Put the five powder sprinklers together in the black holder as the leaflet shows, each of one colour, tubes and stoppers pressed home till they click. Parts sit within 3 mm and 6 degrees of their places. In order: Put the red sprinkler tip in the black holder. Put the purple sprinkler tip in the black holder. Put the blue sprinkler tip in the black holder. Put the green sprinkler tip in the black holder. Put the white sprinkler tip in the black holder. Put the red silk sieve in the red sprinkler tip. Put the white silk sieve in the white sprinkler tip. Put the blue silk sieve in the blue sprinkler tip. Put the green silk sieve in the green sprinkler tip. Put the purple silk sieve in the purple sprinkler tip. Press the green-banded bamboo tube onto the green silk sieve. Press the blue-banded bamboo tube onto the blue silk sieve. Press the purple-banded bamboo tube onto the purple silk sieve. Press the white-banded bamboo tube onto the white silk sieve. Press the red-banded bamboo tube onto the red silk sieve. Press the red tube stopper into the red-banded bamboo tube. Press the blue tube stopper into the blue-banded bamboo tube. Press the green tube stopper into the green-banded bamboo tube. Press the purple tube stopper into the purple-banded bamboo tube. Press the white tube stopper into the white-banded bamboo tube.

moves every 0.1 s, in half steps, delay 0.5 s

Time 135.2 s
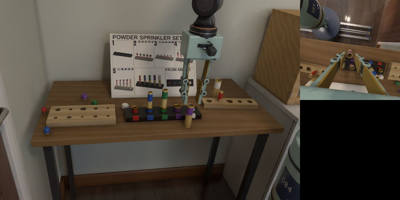C530 R546611456500600500401500483041e609430429

R500538500
R501532502
R503522501
hold
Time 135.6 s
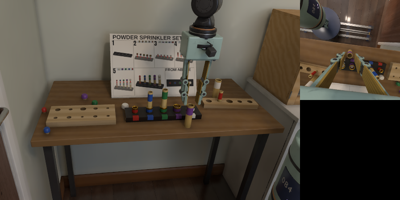C530 R546613456500600500401500483041e606431430

hold
hold
R500500500500500500460
hold
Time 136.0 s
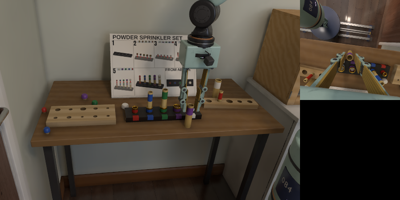C530 R547620457500600500401500483041e600433433

hold
hold
hold
hold
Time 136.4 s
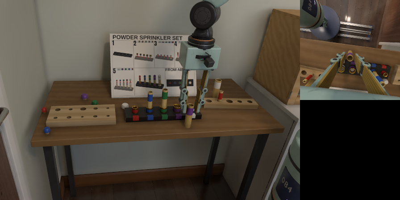C530 R547620457500600500401500483041e600433433

hold
hold
R500482500
R498462501
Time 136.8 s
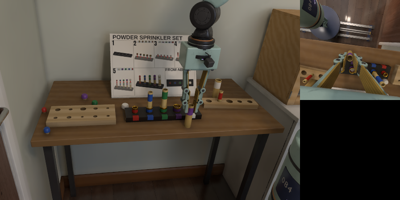C530 R547620457500600500401500483024e600433433

R494442510
R487438526
R476446551
R467464567
R463482575
R468492569
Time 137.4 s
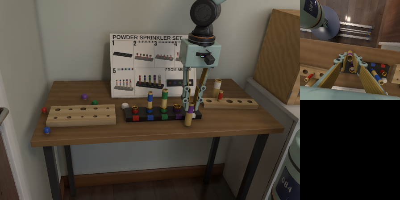C530 R546615457500600500401500483024e606431431

R478508550
R488516528
R495518512
R499514505
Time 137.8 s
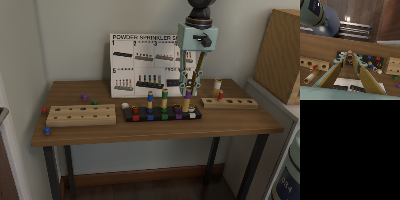C530 R541605467500600499401500483024e608431435

hold
hold
hold
hold
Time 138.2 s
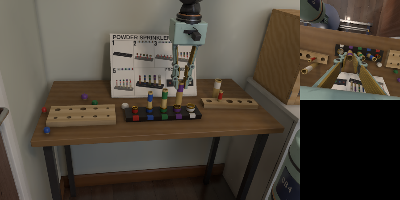C530 R537607477501600499401500483024e604433439

hold
R500504500
R502508499
R502510499
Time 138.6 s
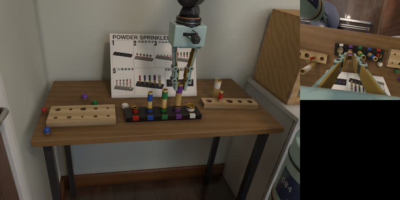C530 R537608477500600500401500483024e603433439

R500508500
R500508500
R500508500
R500508500
R500508500
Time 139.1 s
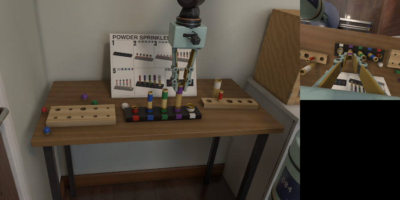C530 R537609477500600500401500483024e603434439

R500510500
R500510500
hold
hold
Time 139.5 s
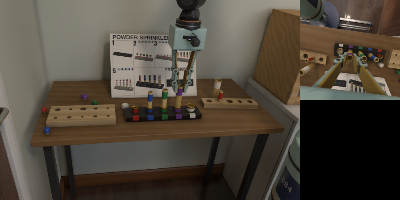C530 R537610477500600500401500483024e602434440

R500500500
hold
hold
hold
R500500500500500500514
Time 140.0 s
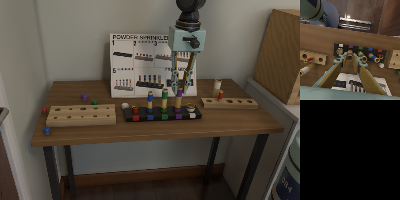C530 R537611477500600500401500483024e601435441

R500500500500500500513
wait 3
R500486500
R502466499
R504442500
R505428504500500500506
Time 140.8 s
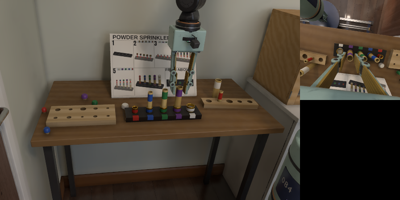C530 R537611477500600500401500483038e601435441

R518438515
R534462527
R557490543
R575506558
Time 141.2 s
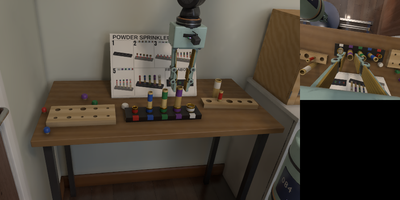C530 R537603477500600500401500483038e606432438

R587514565
R588516567502500499500
R589516566
R590516568
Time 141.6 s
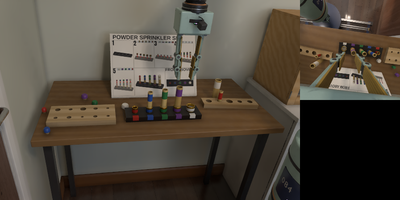C530 R544596482500600500401500483044e615429436

R590514568
R589512569
R581514564
R571516554
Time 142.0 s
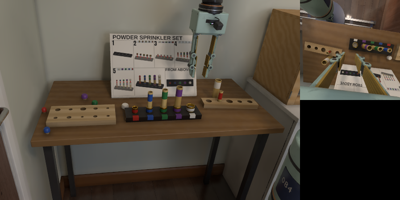C530 R562599496498600499402498483044e622428442

R552524537
R531532521
R512530509
R502518503
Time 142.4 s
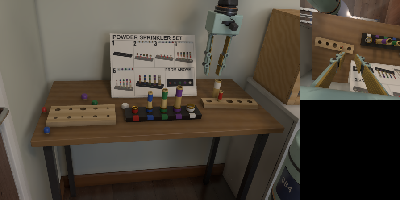C530 R580602509497600499402497483044e629428449

R498506501
hold
R502502499
hold
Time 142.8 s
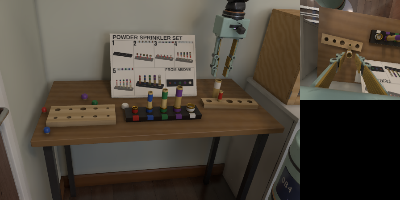C530 R587608515498600499401498483044e629430455

R500500500
hold
hold
R498500501
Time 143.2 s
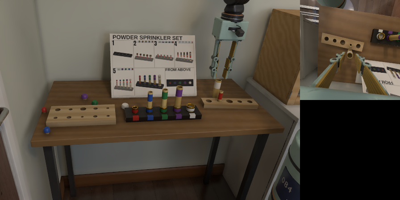C530 R587608515500600500401500483044e628430455

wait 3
R500512500
R500526500
R500538500
R500538500
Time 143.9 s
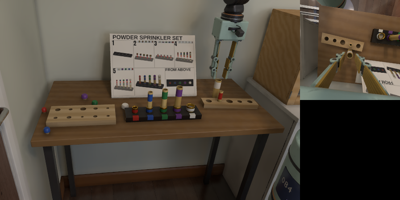C530 R587608515500600500401500483044e627431455

R500530500
R500520500
R499508498
hold
hold
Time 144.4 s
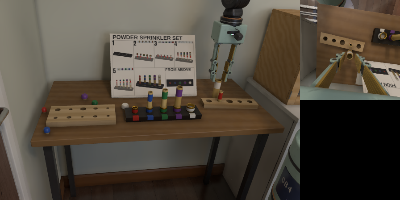C530 R587614515500600500401500483044e624433460

R500500500500500500460
R500500500500500500460
R500500500500500500460
R500500500500500500463
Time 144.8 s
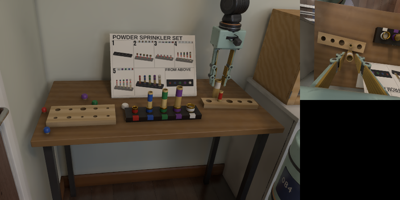C530 R587618515500600500401500483044e623434462

hold
hold
hold
hold
